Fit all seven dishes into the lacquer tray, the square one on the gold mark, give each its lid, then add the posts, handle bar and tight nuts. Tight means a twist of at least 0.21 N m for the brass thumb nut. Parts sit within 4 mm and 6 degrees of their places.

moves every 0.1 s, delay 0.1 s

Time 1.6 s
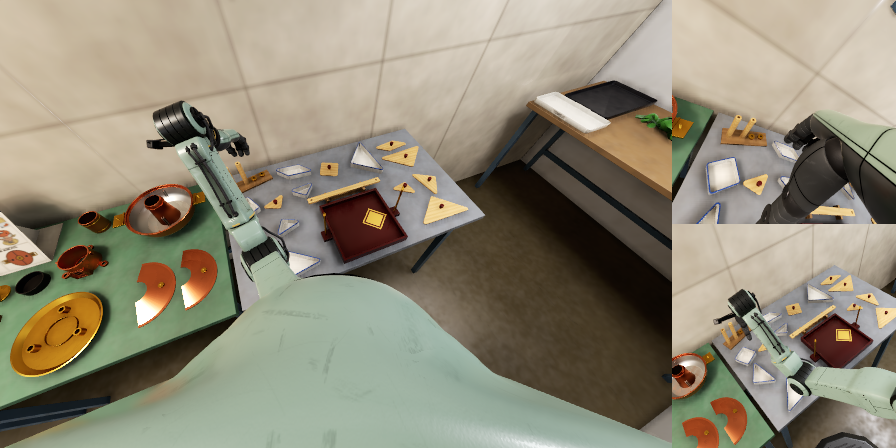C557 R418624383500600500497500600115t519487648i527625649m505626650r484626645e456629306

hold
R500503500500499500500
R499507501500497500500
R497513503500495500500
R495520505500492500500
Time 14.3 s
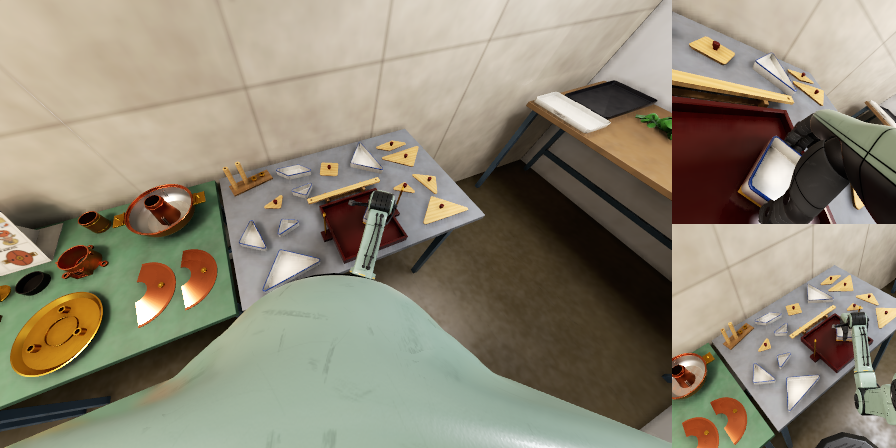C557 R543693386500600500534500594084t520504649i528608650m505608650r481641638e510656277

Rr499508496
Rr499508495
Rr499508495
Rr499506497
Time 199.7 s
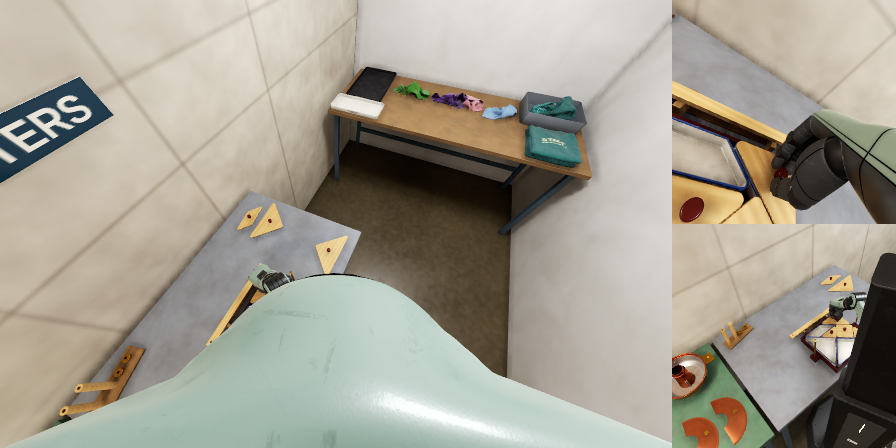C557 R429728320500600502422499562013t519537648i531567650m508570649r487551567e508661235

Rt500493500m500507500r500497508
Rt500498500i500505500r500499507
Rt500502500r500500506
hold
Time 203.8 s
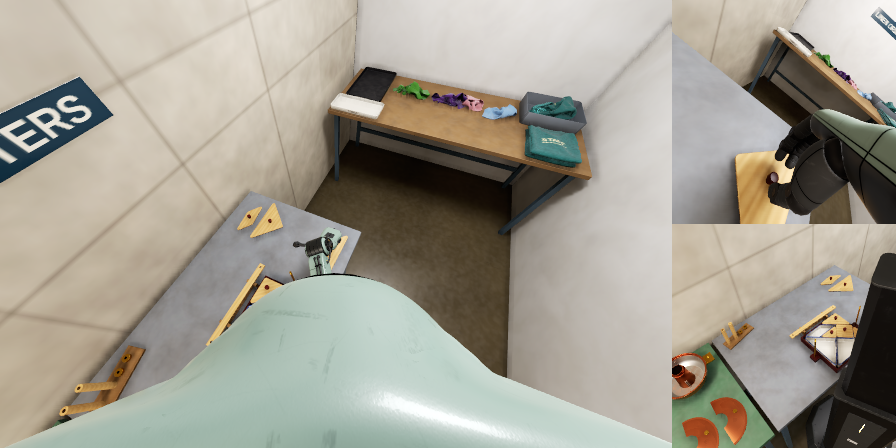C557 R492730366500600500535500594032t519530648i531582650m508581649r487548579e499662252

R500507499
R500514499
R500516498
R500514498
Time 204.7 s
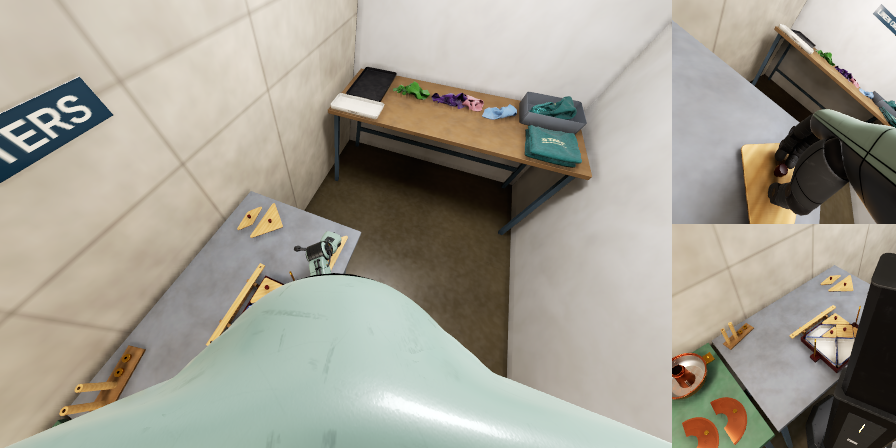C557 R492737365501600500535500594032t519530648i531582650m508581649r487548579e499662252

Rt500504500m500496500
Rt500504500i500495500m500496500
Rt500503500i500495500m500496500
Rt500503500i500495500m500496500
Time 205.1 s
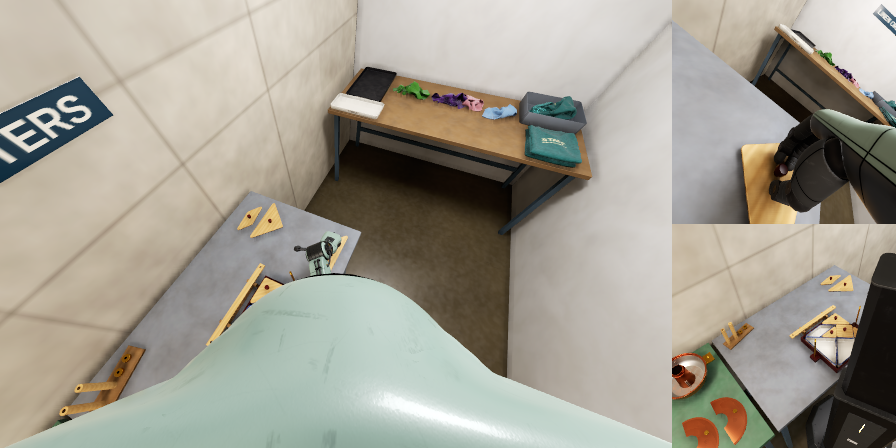C557 R492737365501600500535500594023t519535648i531576650m508577649r487548579e499662252

Rt500503500i500495500m500496500
Rt500504500i499495500m500496500
Ri499495500m500496500
Rt500504500i500494500m500495500
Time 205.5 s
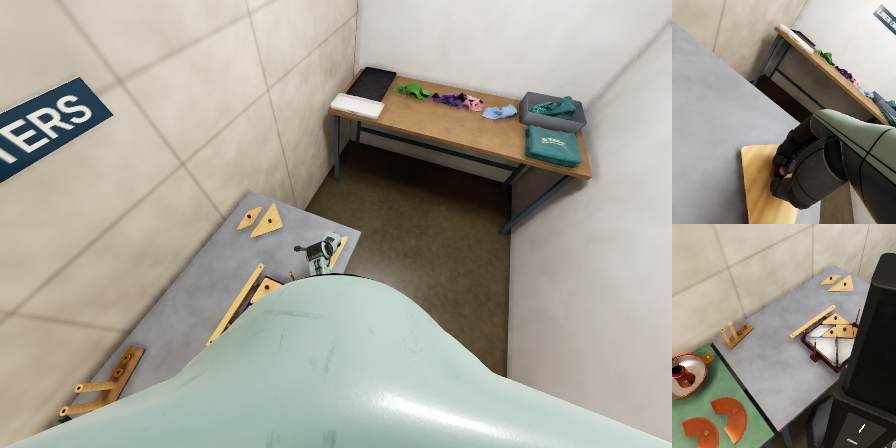C557 R492737365501600500535500594013t519539648i531570650m508572650r487548579e499662252

Rt500499500i500499500m500501500
Rt501507498i499496498m500498498r500500499
Rt502515495i498494497m500495497r500500496
Rt502521493i498491496m499491496
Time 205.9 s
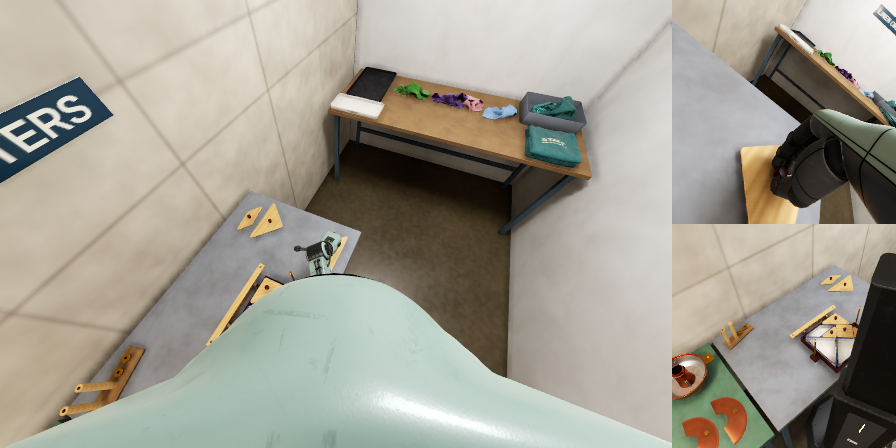C557 R492737365500600500535500594010t519540648i531568650m508570649r487548579e499662252

Rt502519494r500500496
Ri498490496r500500497
Rr500500497
Rr500501497
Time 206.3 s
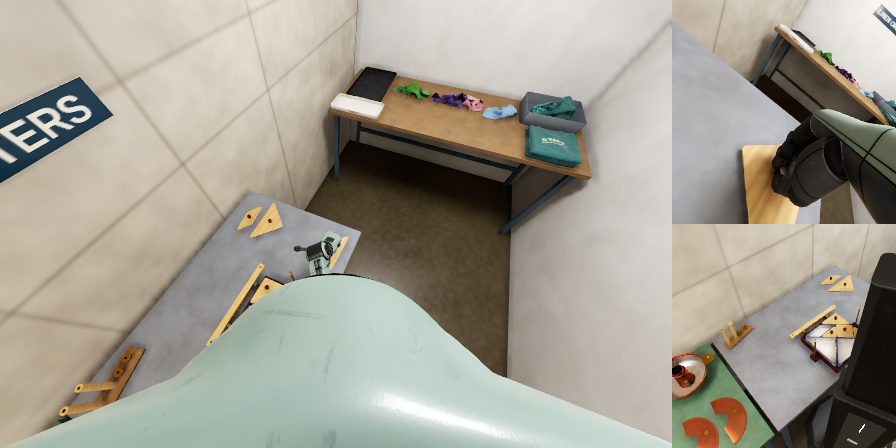C557 R492737365501600500535500594007t519542648i531567650m507569649r487548574e499662252

Rr500501497
hold
Rr500501497
R500497500
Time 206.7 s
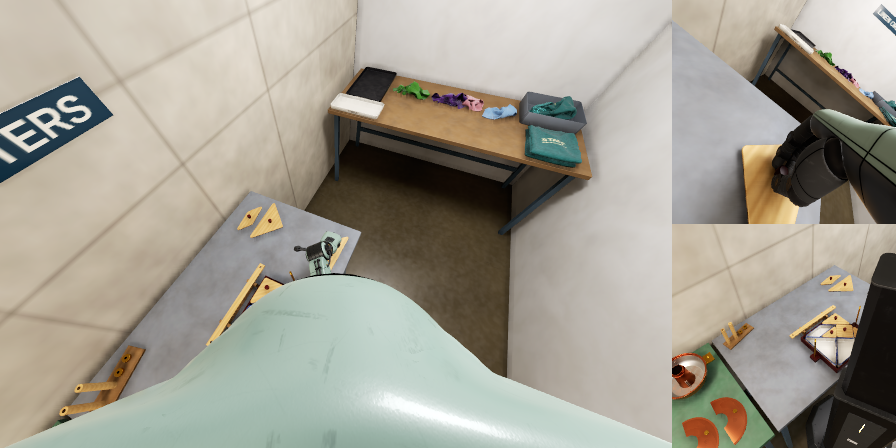C557 R492737365501600500535500594007t519542648i531567650m507569649r487550570e499662252

R500493501
R500485501r500502498
R500477500
R500468498500501500500
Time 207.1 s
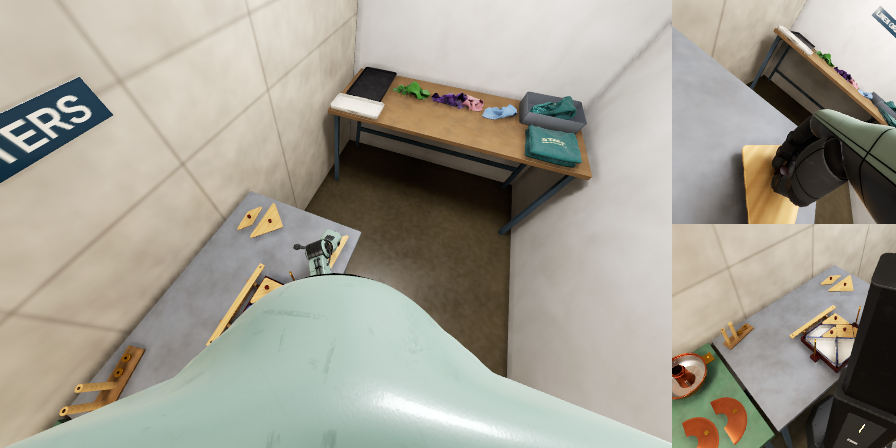C557 R492734365500600500535499594007t519542648i531567650m507569649r487551568e499662252

R499461496499502500500
R499464491499507500500
R499477484500513500500
R499489478500516500500
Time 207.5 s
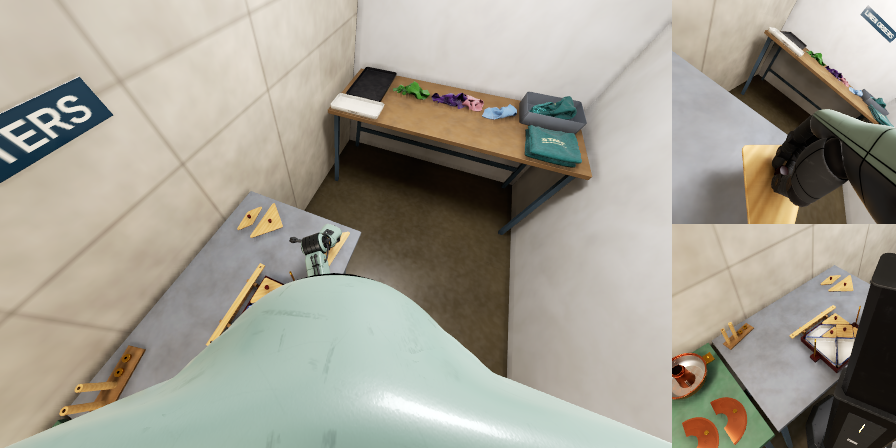C557 R492718362500600500542499591007t519542648i531567650m507569649r487552567e499662249

R499495476499518500500
R499497475499518500500
R497498472500518499500
R493499466501516498500
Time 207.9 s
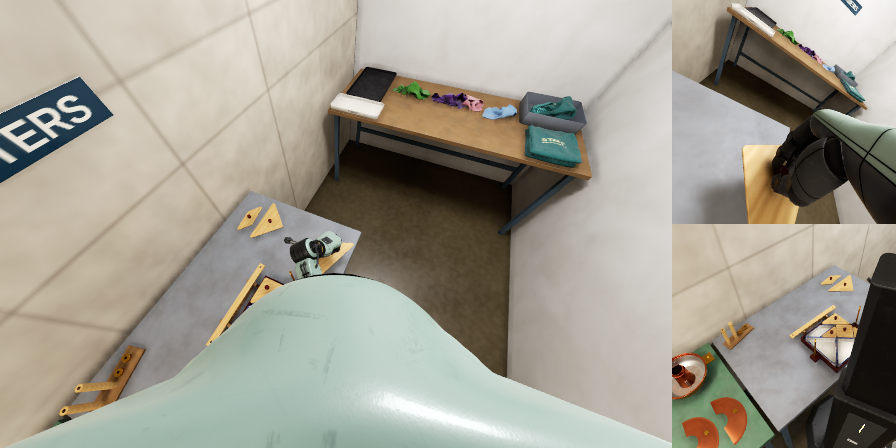C557 R492715352500600501562500579007t519542648i531567650m507569649r487552567e500662244

R488497458502514497500
R485496452502511496500
R484495452503507495500
R483495454503504496500
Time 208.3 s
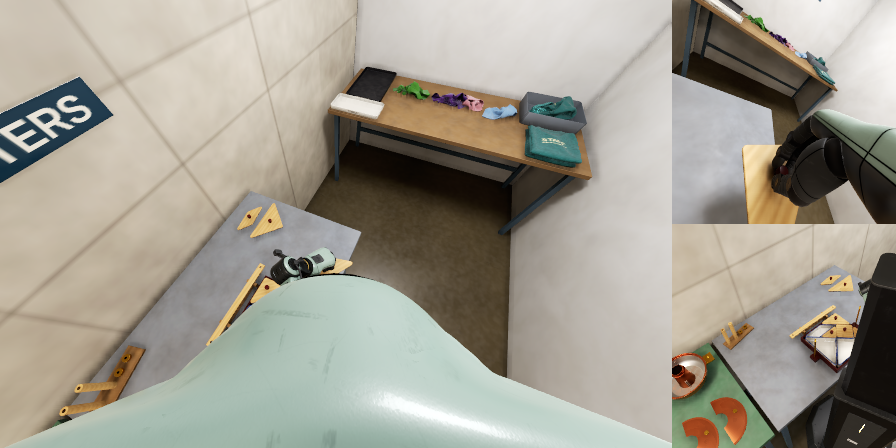C557 R486713332506600505578492563007t519542648i531567650m507569649r487552567e505661236

R482497456501501497500
R480498457499498499500
R479499457498494501500
R480500456497490502500
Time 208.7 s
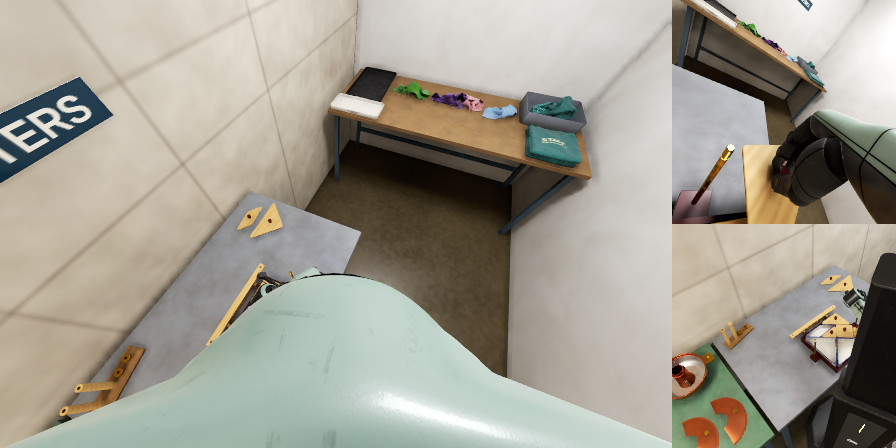C557 R478712313510599508577487563007t519542648i531567650m507569649r487552567e515660232

R481501457496488503500
R482503460496486503500
R481505466496484503500
R481505471496483502500
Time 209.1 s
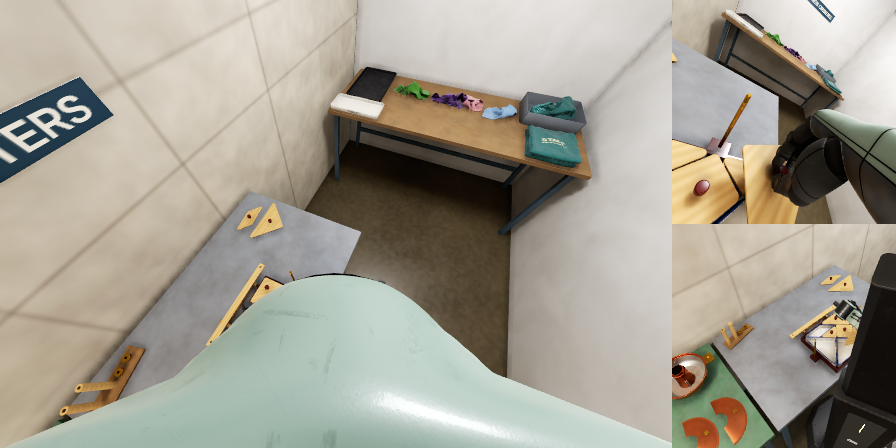C557 R470712295505600507564491577007t519542648i531567650m507569649r487552567e527657233

R482505474496483502500
R483505477496483502500
R484506478496483502500
R486508481496485502500
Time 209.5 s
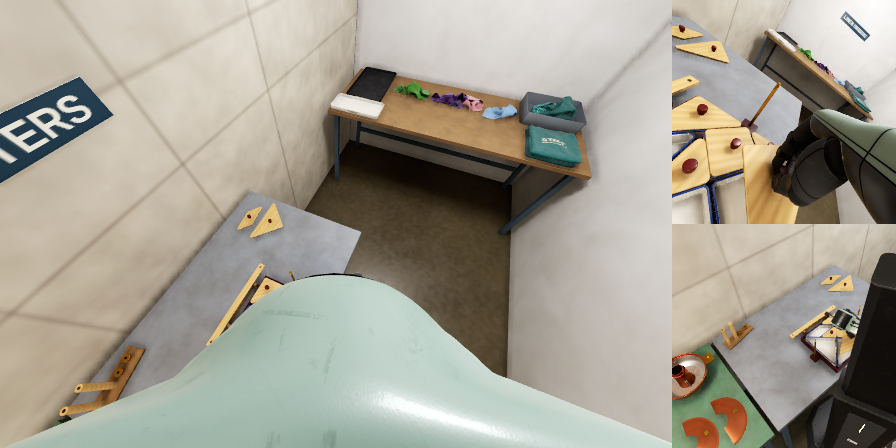C557 R462715284502600503543496590007t519542648i531567650m507569649r487552567e534656239

R491515488497489501500
R495520494498494501500
R498517498
R500511499
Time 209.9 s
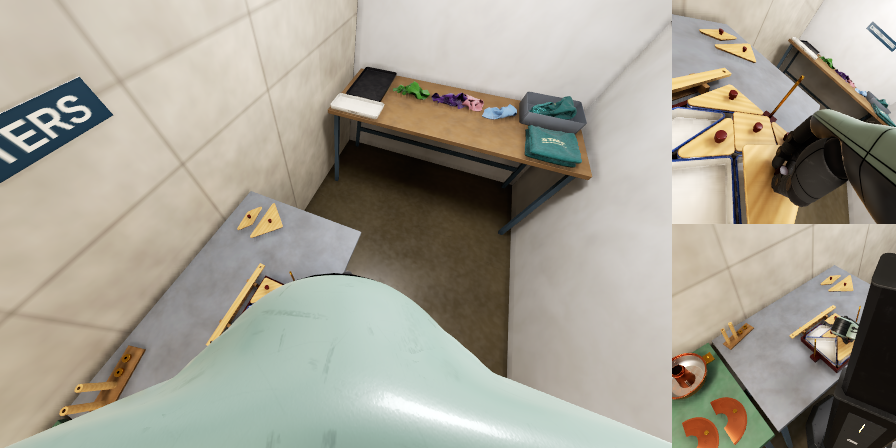C557 R459720280501600500530499595007t519542648i531567650m507569649r487552567e537655242

R500505500500500500500
hold
R500499500
hold
R500500499
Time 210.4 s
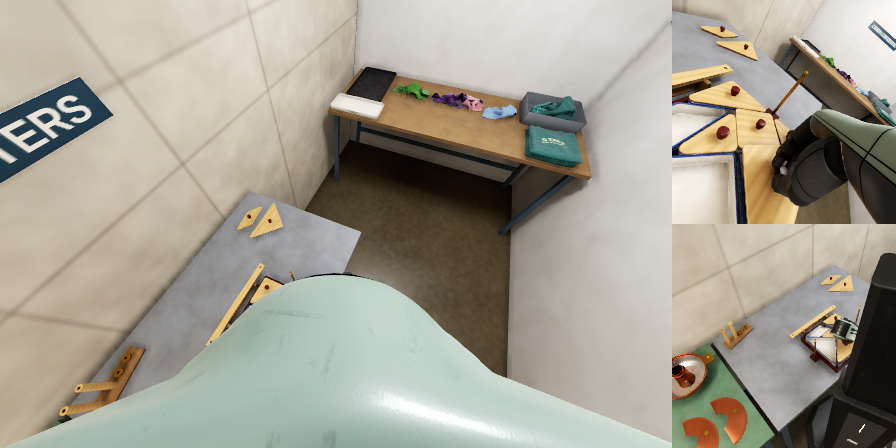C557 R459723280501600500530500595007t519542648i531567650m507569649r487552567e536655242

R500503499500498500500
R500506499500497500500t501517494i498490496
R500506499
R500504499
